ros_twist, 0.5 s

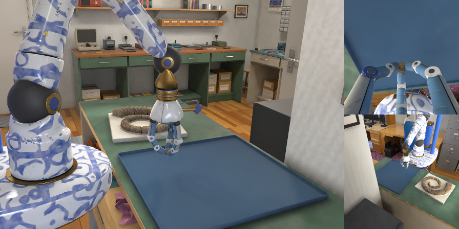R 395 22 67, 0 0 -100, -65 -76 0, 13, tips 0 -15 147, 14 8 147, -11 6 146. Base. Camera 78 -716 441, 39 86 -32, 91 -41 2

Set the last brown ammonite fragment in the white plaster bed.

twist: {linear: {x: 0.038, y: 0.204, z: 0.025}, angular: {x: 0.00, y: 0.01, z: 0.09}}
gripper: {position: 0.000}
thumb: {thumb_x: 0.000, thumb_y: 0.002, thumb_z: -0.001}
index: {index_x: -0.002, index_y: -0.001, index_z: -0.001}
middle: {middle_x: 0.002, middle_y: 0.001, middle_z: 0.000}
cmd_vel: {linear: {x: 0.000, y: 0.000}, angular: {z: 0.000}}
